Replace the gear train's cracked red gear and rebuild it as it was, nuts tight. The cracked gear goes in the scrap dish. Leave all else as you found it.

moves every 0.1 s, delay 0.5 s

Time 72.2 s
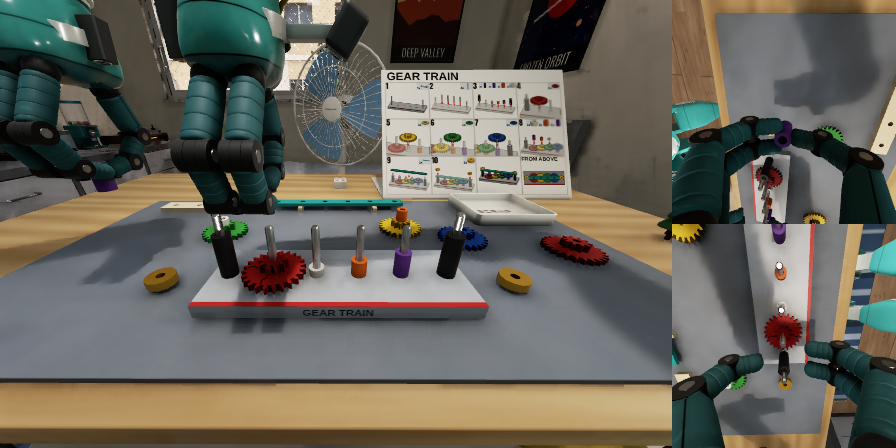C525 R485520297500600500504500400040t500471629i512528631m488528630e558446301 L441516307500599488501512599006t500514629i512490630m488491630e379465273 E500526

R500508500t500506500i500495500m500495500
R500505500i500495500
Ri500495500m500495500
Ri500495500m500495500
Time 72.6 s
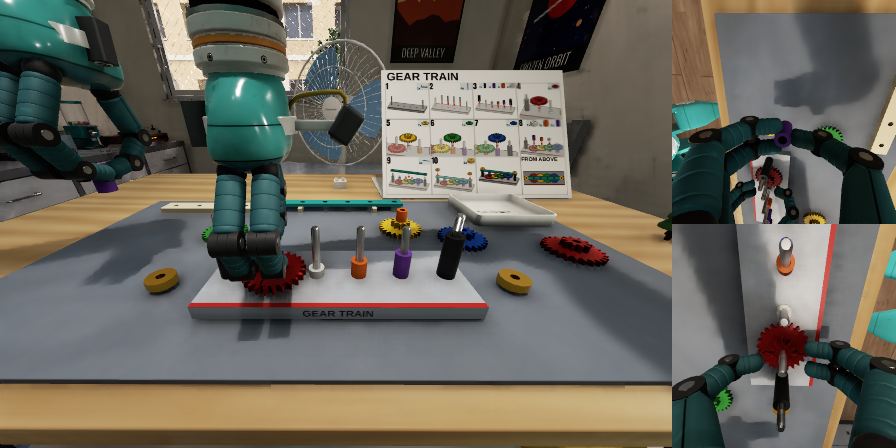C525 R485534297500600500508500400040t500471629i512528631m488528630e556454303 L441516307500599488501512599006t500514629i512490630m488491630e379465273 E500526

Rt500502500i500495500m500495500
R500501500t500502500i500495500m500495500
Rt500503500i500495500m500495500
Rt500501500i500495500m500495500
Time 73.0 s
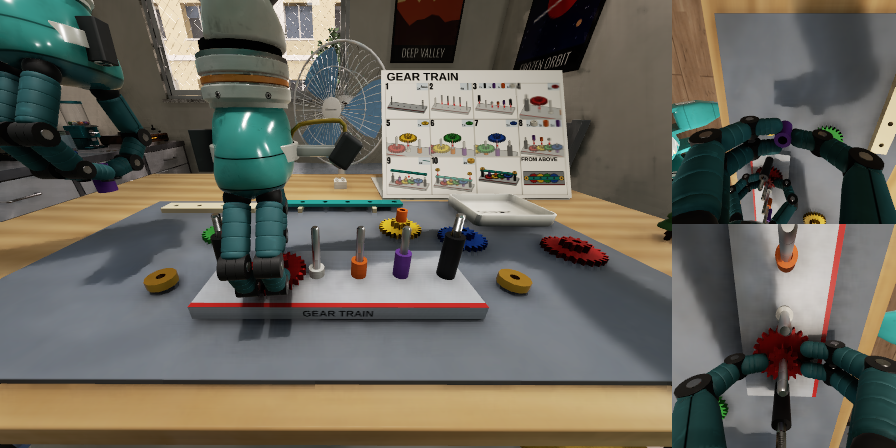C525 R485536297500600500508500400029t500477629i512523630m488523630e556456303 L441516307500599488501512599006t500514629i512490630m488491630e379465273 E500526

Rt500499500i500495500m500495500
Ri500495500m500495500
Rt500499500i500501500m500495500
Rt500504499i500500499m500500499
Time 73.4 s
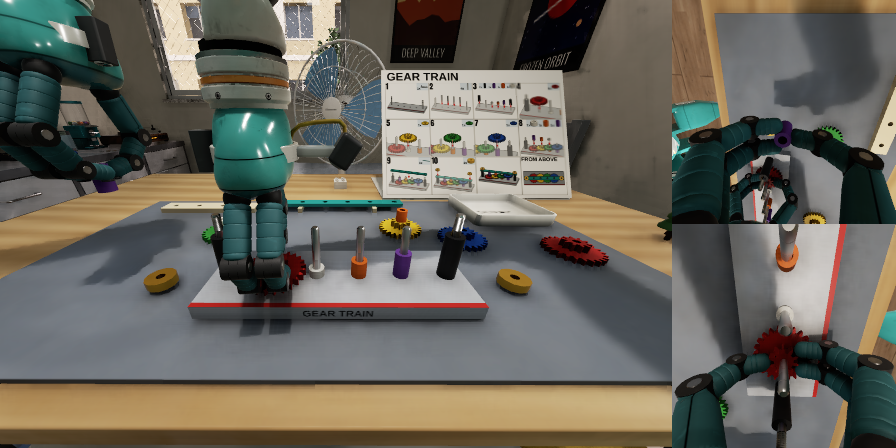C525 R485536297500600500508500400022t500478629i512517630m488517630e556456303 L441516307500599488501512599006t500514629i512490630m488491630e379465273 E500526

Rt500506499i500499499m500499499
R500496500
R500489499i500497499m500497499e500489499
R500480500
R501473501
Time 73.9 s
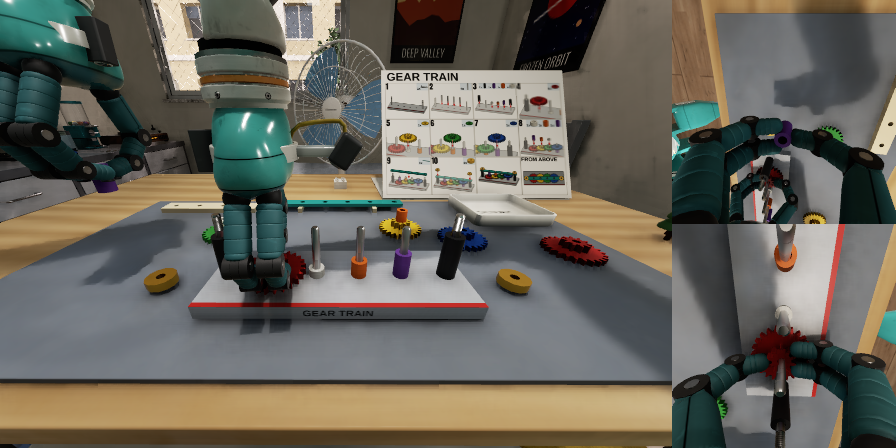C525 R485536297500600500508500400020t500476630i512514631m488514631e556456303 L441516307500599488501512599006t500514629i512490630m488491630e379465273 E500526

R500469501
R501470500
R505472501500501500500
R510476505500503500500
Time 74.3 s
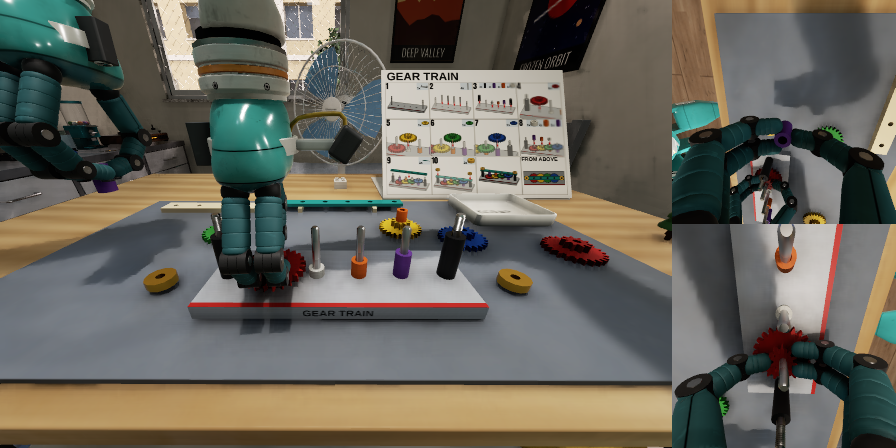C525 R485531297500600500508500400019t500479630i512515631m488515631e556452303 L441515307500599488501512599006t500514629i512490630m488491630e379465274 E500526

R519485510500506500500
R529494515500508500500e529495497
R536499518499510500500e534496495 Le500498500
R539501520499511499500
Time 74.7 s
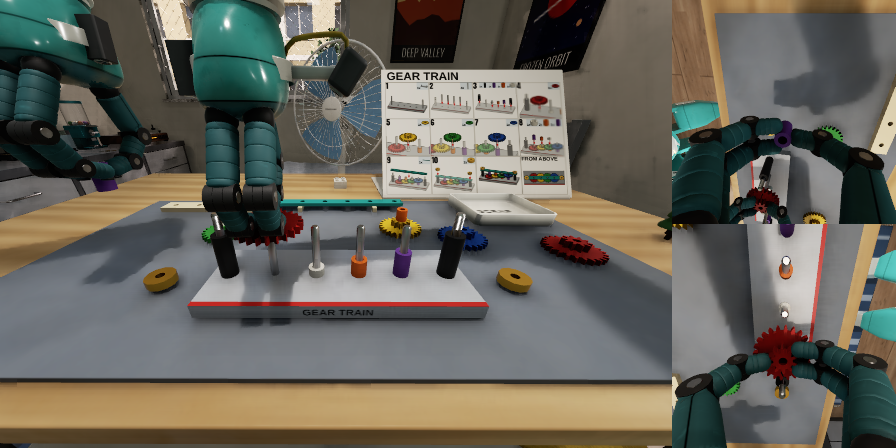C525 R486518298500600500508500400019t500479630i512515631m488515631e559445301 L441515307500599488501512599006t500514629i512490630m488491630e379465273 E500526

R538500521500512499500
R537504521500511499500 L500502499
R536504522500511500500
R537506521500511500500e529501490
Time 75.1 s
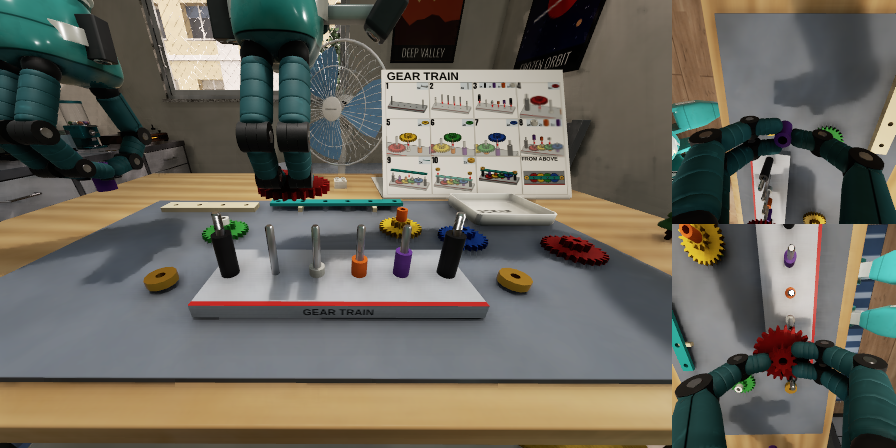C525 R495514303500600500498500400019t500479630i512515631m488515631e571442300 L441515307500599488501512599006t500514629i512490630m488491630e379464274 E500526

R538505521501510500500
R539504522501510500500
R539504523500509500500
R540506522500509499500
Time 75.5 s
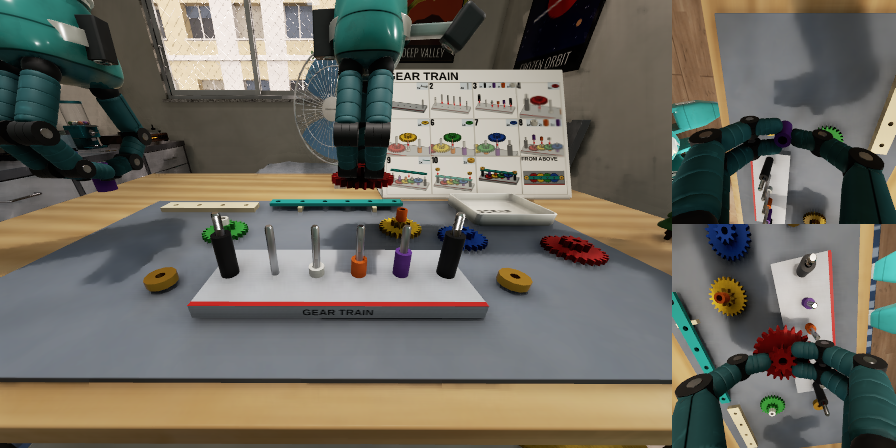C525 R511515312500600500482500402019t500479630i512515631m488515631e585444297 L441515307500599488501512599006t500514629i512490630m488491630e379464273 E500526

R542508522500509499500
R544509522500509500500e522505487
R542509523500508500500e517503489
R540509523500508500500e512503492
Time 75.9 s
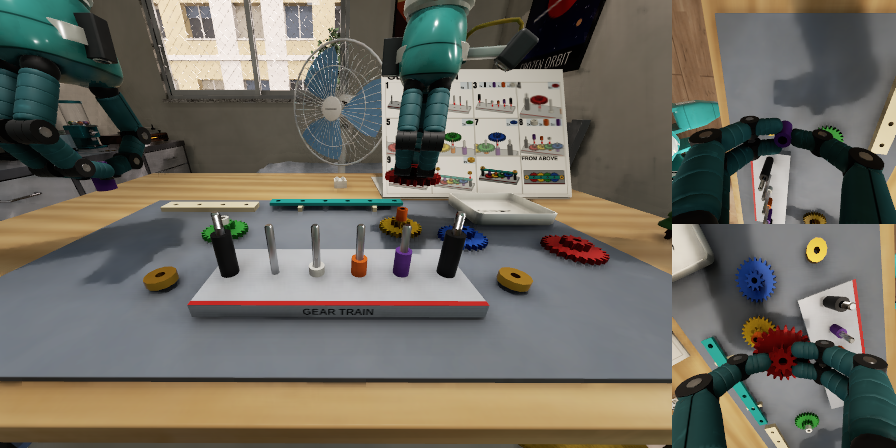C525 R528517321500600500466500406019t500479630i512515631m488515631e597445292 L441515307500599488501512599006t500514629i512490630m488491630e379464273 E500526

R540510523501507500500
R541511523501507499500
R538510521500506499500
R533509518500505500500
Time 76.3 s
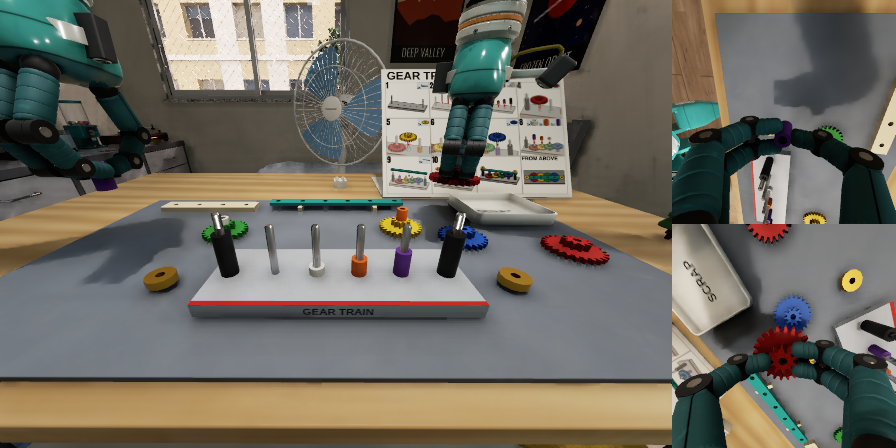C525 R547521331500600500454500411019t500479630i512515631m488515631e606447287 L441515307500599488501512599006t500514629i512490630m488491630e379464273 E500526

R523507512501503500500
R513504507501502500500
R506502503
hold
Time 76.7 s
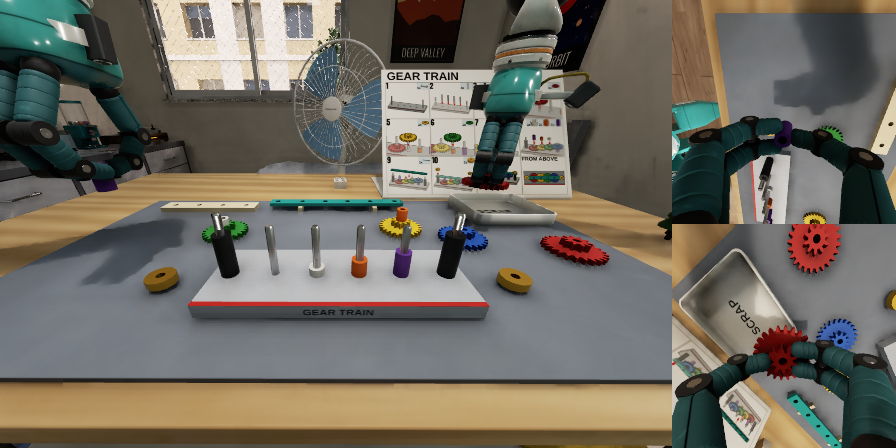C525 R564525341500600500445500417019t500479630i512515631m488515631e610451284 L441515307500599488501512599006t500514629i512490630m488491630e379464273 E500526

hold
hold
R500504501
R501511502
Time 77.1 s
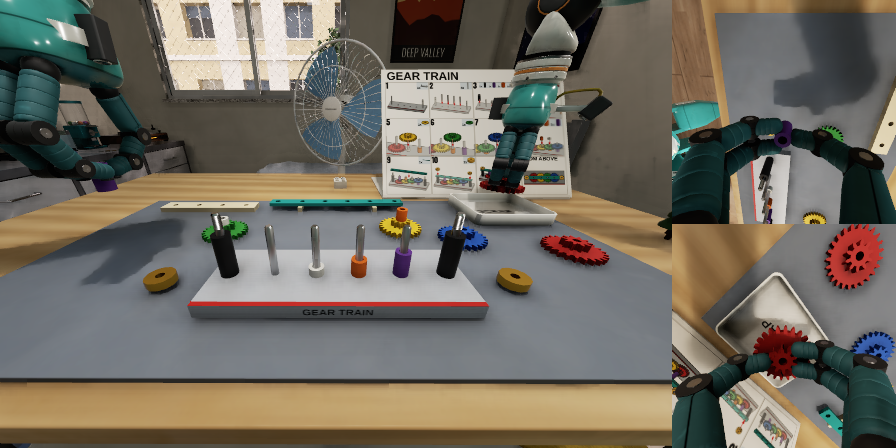C525 R573528345500600500441500419019t500479630i512515631m488515631e611453283 L441515307500599488501512599006t500514629i512490630m488491630e379464273 E500526

R501519502
R502523502e496508505
R502520501
R501513500500500500500i500498500m500498499
Rt500501500i500499500m500499500
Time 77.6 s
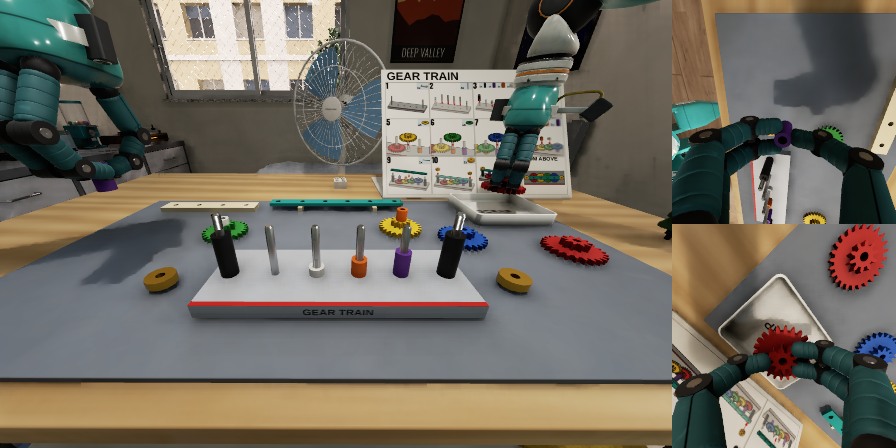C525 R573529346500600500441500419019t500479630i512515631m488515631e611454284 L441515307500599488501512599006t500514629i512490630m488491630e379464273 E500526

R500502500t500499500i500501500m500501500
Rt500497500i500502500m500502500
Rt500496500i500504500m500504500
Rt500495500i500505500m500505500
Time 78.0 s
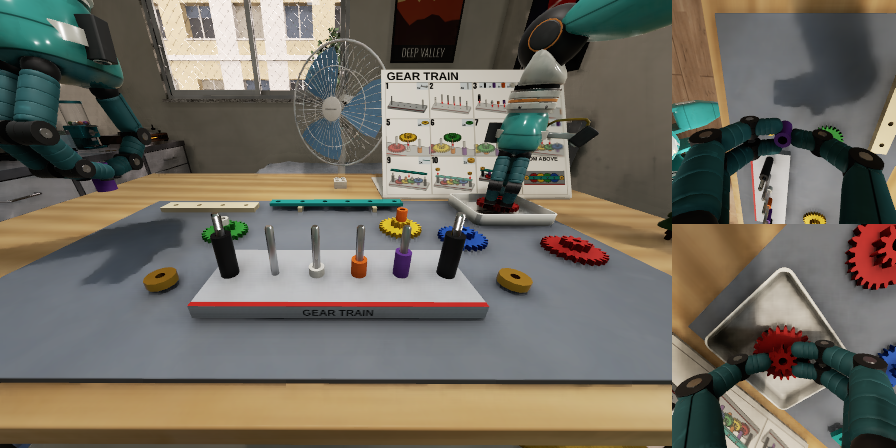C525 R574538346500600500441500419019t500479630i512515631m488515631e610457285 L441515307500599488501512599006t500514629i512490630m488491630e379464273 E500526

Rt500497500i500507500m500507500
Ri500505500m500504500
Ri500502500
Rt500501500
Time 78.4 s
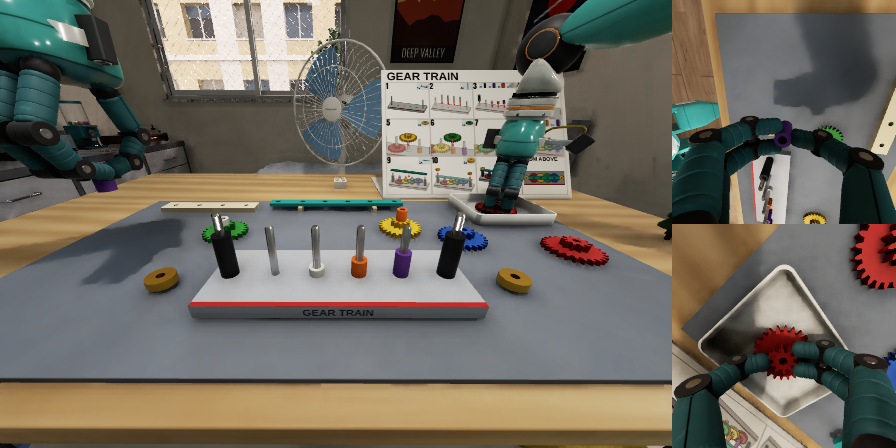C525 R574539346500600500441500419022t500477630i512516631m488516631e610457285 L441516307500599488501512599006t500514629i512490630m488491630e379464273 E500526

hold
hold
R500499500t500502500
R500494500 Lt500498499m500503498
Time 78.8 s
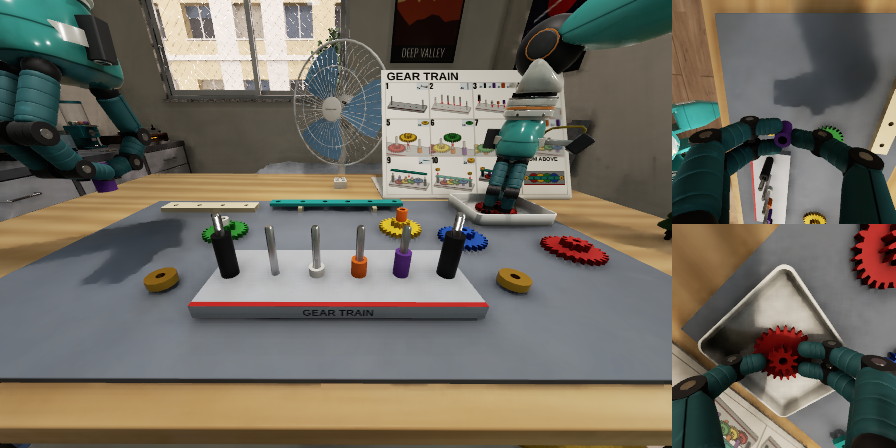C525 R574539346500600500441500419032t500473630i512523631m488522631e610457285 L441516307500599488501512599006t500514629i512490630m488491630e379464273 E500526

R500488499
R500478497
R501472492t500496500i500504500m500504500
R502475481t500495500i500505500m500506500
R504484468
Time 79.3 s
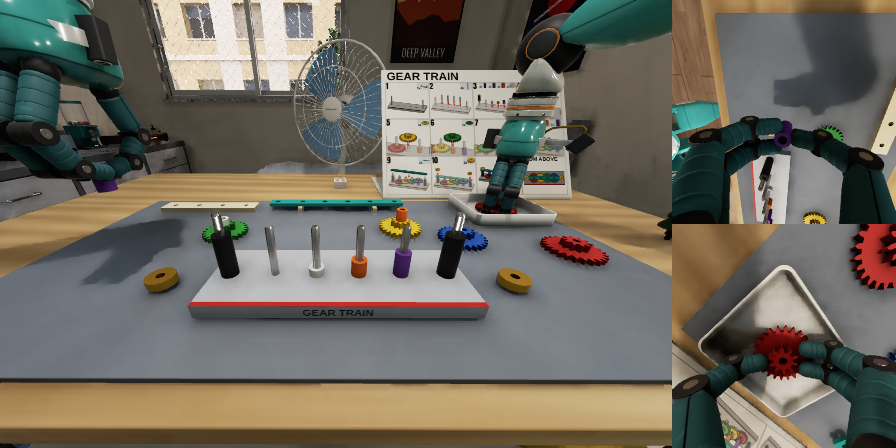C525 R574538346500600500441500419030t500476630i512522631m488522631e610457285 L441516307500599488501512599006t500514629i512490630m488492630e379464273 E500526

R507490457e524486472
R508493451e525488467
R506497452e522491468
R504499459 Lm500501500
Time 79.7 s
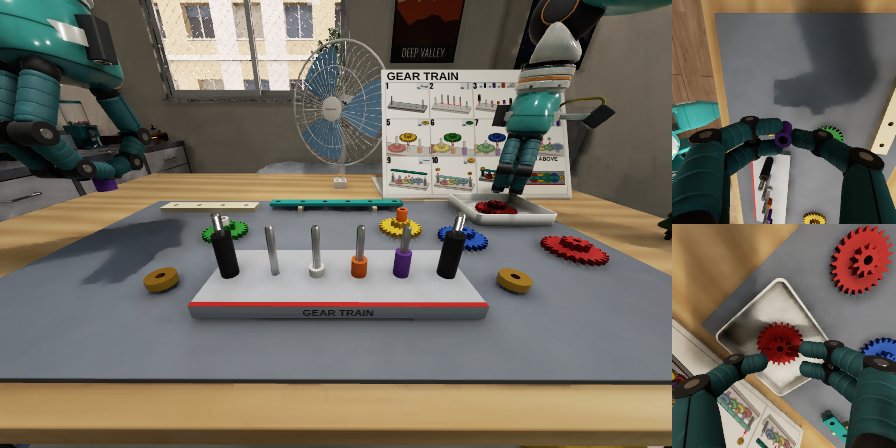C525 R574528342500600500441500419035t500473630i512525631m488525631e614452281 L441516307500599488501512599006t500514629i512491630m488492630e379464273 E500526

R503501471
R503501482
R501501492
hold
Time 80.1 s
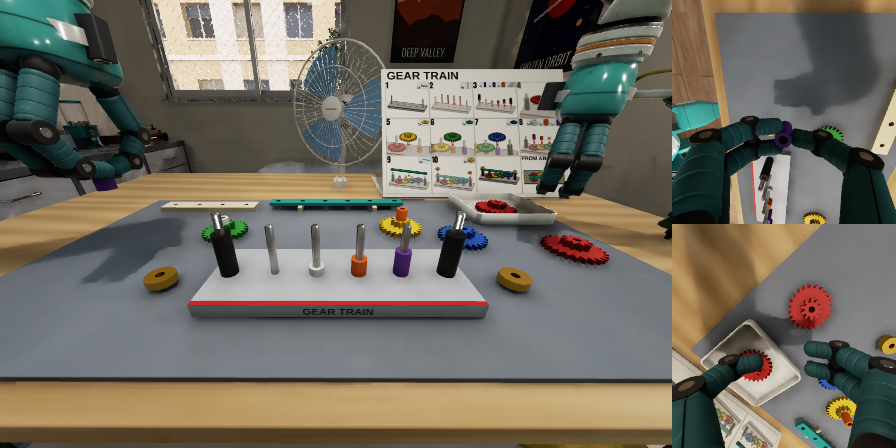C525 R577524323500600501441501419040t500471630i512527631m488528631e624447268 L441515307500599488501512599006t500514629i512491630m488492630e379464274 E500526

hold
hold
R500504500
R500509500
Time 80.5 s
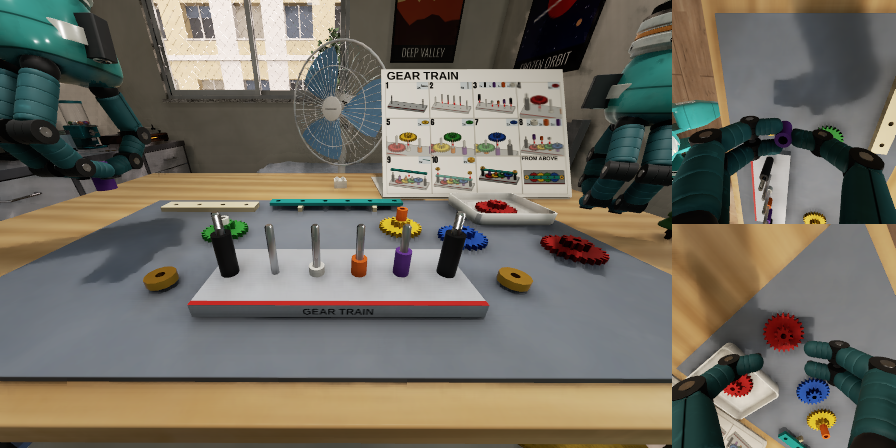C525 R578524314500600501441500419040t500471630i512527631m488528631e628446262 L441515307500599488501512599006t500514629i512491630m488492630e379464273 E500526

R500517500
R500522501
R500524501
R500523500
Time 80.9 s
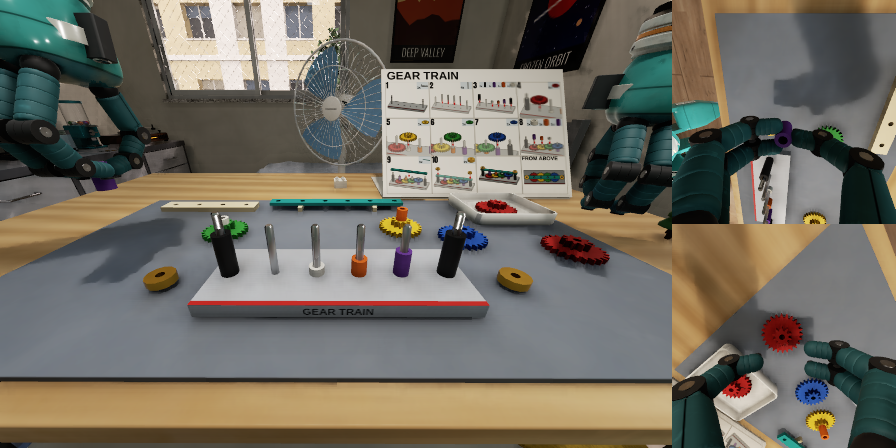C525 R578525314500600500441500419040t500471630i512527631m488528631e628446262 L441515307500599488501512599006t500514629i512491630m488492630e379464273 E500526

R500517500
R501510500t500506500i500495500m500495500
R502505500t500507500
R501503500i500494500m500494500
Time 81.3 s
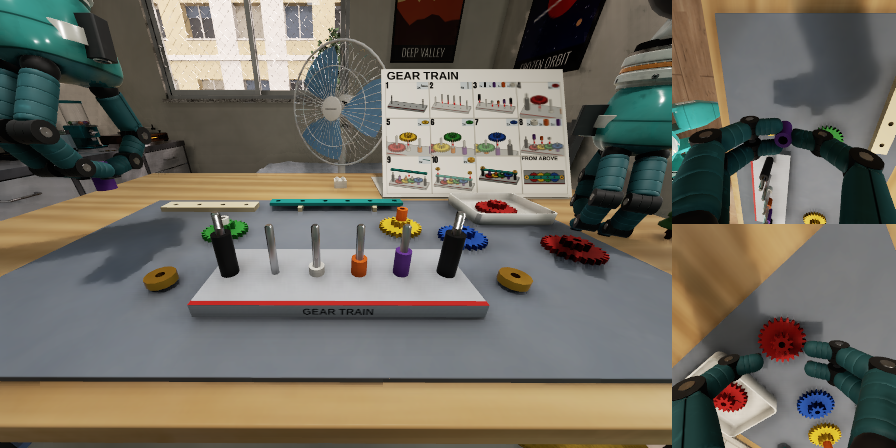C525 R578534314500600500441500419040t500471630i512527631m488528631e627449264 L441515307500599488501512599006t500514629i512491630m488492630e379464273 E500526

R501502500i500494500m500494500
R501502499i500494500m500494500
R500503499t500501500i500494500m500494500
R500503500t500497500i500495500m500495500
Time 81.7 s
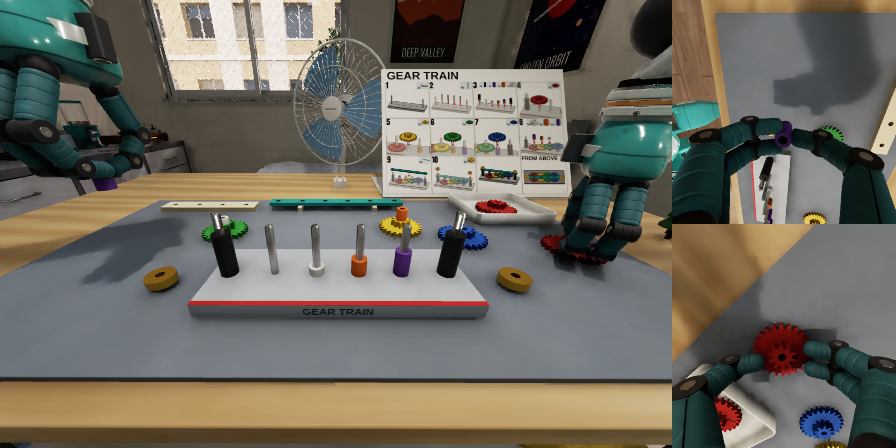C525 R578539314500600500441500419033t500475630i512524631m488525631e627451265 L441515307500599488501512599006t500514629i512491630m488492630e379464273 E500526

Ri500495500m500495500
Ri500501500m500495500
Ri500501500m500495500
Rt500502500i500500501m500500501
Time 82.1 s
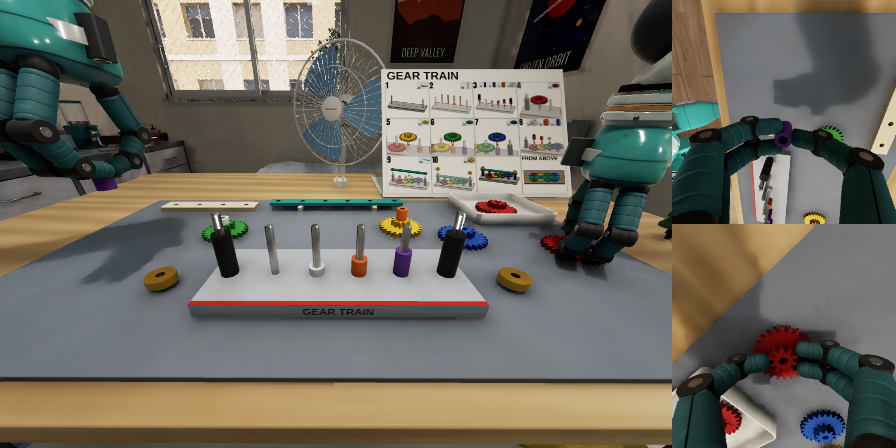C525 R578540314500600500441500419023t500478630i512518631m488518631e627452265 L441515307500599488501512599006t500514629i512491630m488492630e379464274 E500526

Rt500504500i500498500m500499500
Rt500505499i500497499m500499499
R501502500t500505499i500496499m500498499
R500497500m500497499
R499490500
R498477500500499500500m500496499
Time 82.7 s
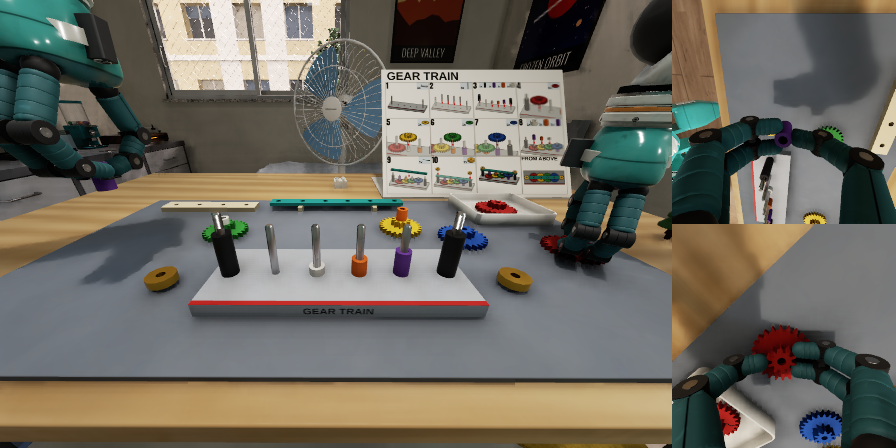C525 R578540314500600500441500419020t500477629i512516630m488514631e627452265 L441515307500599488501512599006t500514629i512491630m488492630e379464274 E500526

R496467499e500485494
R488460498500498500500
R480459497500496500500
R470468496500493500500
R462478495500492500500
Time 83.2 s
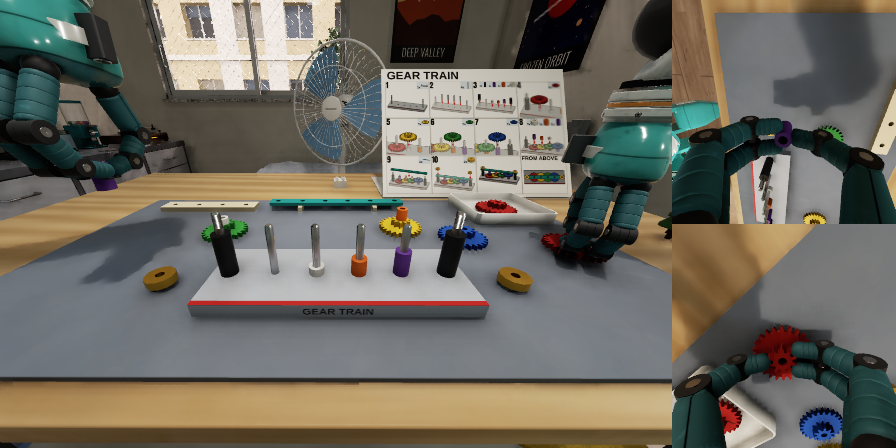C525 R578537314500600500441500419019t500478629i512515631m488514631e628450264 L441515307500599488501512599006t500514629i512491630m488492630e379464273 E500526

R457488494499491500500
R456495493499491500500e477494527
R456499492500491500500
R456500490500491500500
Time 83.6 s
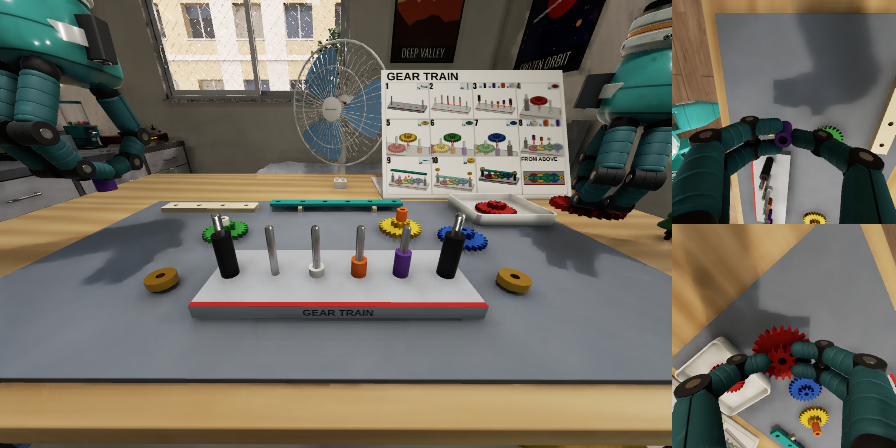C525 R572520313500600501445500416019t500478630i512515631m488514631e626445265 L441516307500599488501512599006t500514629i512491630m488492630e379464273 E500526

R454501490500490500500
R453500491500490500500
R453500492500491501500e464499526
R454502492500491501500e461499524
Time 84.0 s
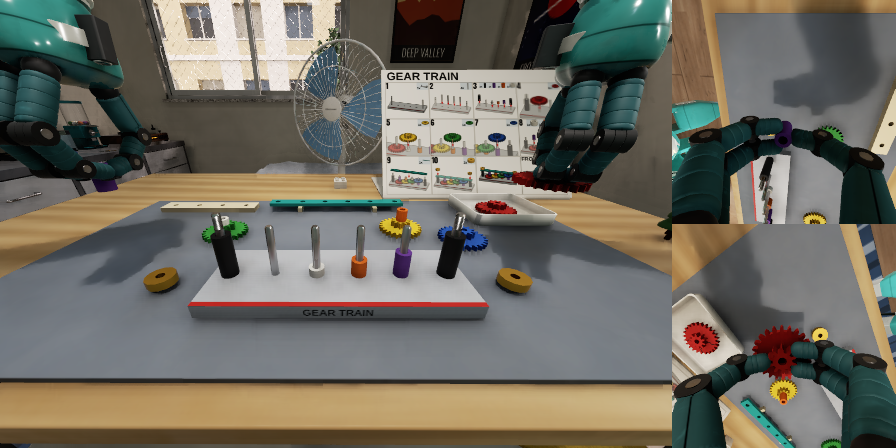C525 R553516310500600500457500410019t500478630i512515631m488514631e616443276 L441516307500599488501512599006t500514629i512491630m488492630e379464273 E500526

R455502492500490500500e461500522
R455502493500490500500e460502520
R455501493500491501500e460503517
R456501492500491501500e459502514
